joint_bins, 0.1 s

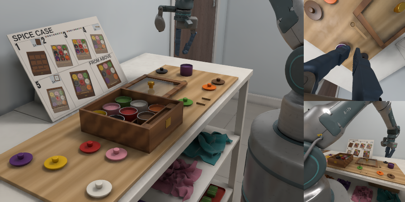R joints 20 39 81 4 59 26, 635 -200 921, 4 5 -100, 74 67 7, 13. Torso joints 107. Base. Camera -175 806 1270, 63 -66 -41, -72 -69 0

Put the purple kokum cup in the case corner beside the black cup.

129 131 128 127 124 134 37 128 128 128 128
